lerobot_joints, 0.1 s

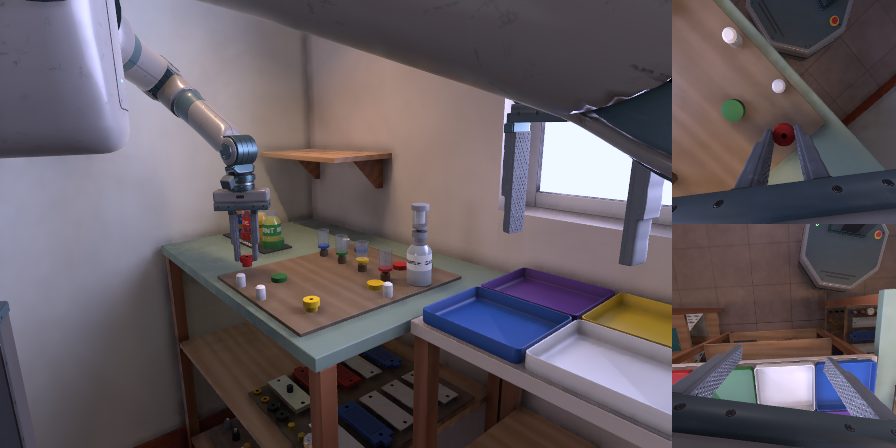R joints 54 51 -47 114 -105 110 -128, 541 -325 252, 0 0 -100, 0 100 0, 128. L joints 78 73 -122 128 57 -60 131, 359 396 61, 0 0 -100, -91 41 0, 33. Torso joints 838. Base. Camera 133 -619 374, 41 88 -23, 90 -43 -3
{"right_j1.pos": 54.2, "right_j2.pos": 50.9, "right_j3.pos": -47.1, "right_j4.pos": 114.2, "right_j5.pos": -105.3, "right_j6.pos": 110.5, "right_j7.pos": -127.9, "right_grip.pos": 100, "left_j1.pos": 78.1, "left_j2.pos": 73.3, "left_j3.pos": -122.0, "left_j4.pos": 128.5, "left_j5.pos": 56.8, "left_j6.pos": -59.9, "left_j7.pos": 131.1, "left_grip.pos": 25, "t1.pos": 837.6, "forward.pos": 0.0, "left.pos": 0.0, "turn_left.pos": 0.0}

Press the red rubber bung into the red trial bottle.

{"right_j1.pos": 54.2, "right_j2.pos": 50.9, "right_j3.pos": -47.1, "right_j4.pos": 114.2, "right_j5.pos": -105.3, "right_j6.pos": 110.5, "right_j7.pos": -127.9, "right_grip.pos": 100, "left_j1.pos": 82.6, "left_j2.pos": 79.0, "left_j3.pos": -121.3, "left_j4.pos": 125.4, "left_j5.pos": 64.0, "left_j6.pos": -60.4, "left_j7.pos": 112.1, "left_grip.pos": 22, "t1.pos": 837.5, "forward.pos": 0.0, "left.pos": -0.1, "turn_left.pos": 0.0}
